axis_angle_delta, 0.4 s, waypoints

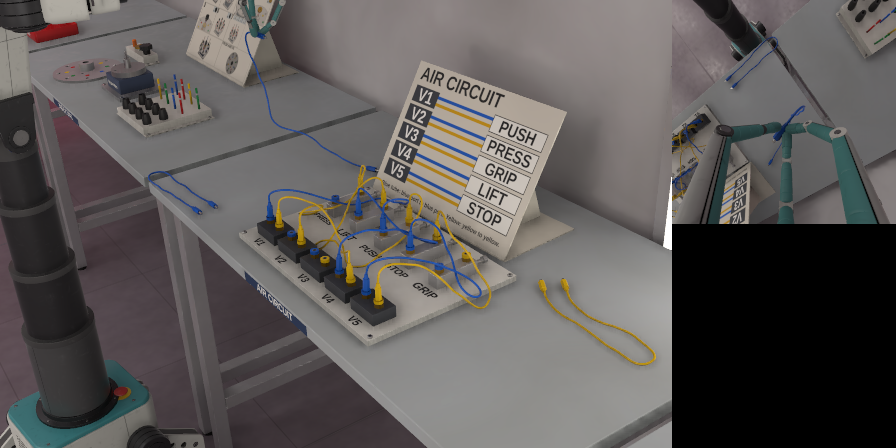R 591 -77 312, -16 2 -99, 95 27 -15, 5, tips 0 -11 198, 6 6 197, -3 7 197. Base. Camera -545 -1766 902, 54 69 -48, 76 -64 -7

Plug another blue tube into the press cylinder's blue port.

position: -4.3 5.1 6.4; rotation: 0.80 0.24 -0.55 14.9; gripper: 1.4; thumb: 0.0 2.0 -0.8; index: -2.0 -1.4 -1.0; middle: 1.7 -1.5 -1.0
base: 0.0 0.0 0.0
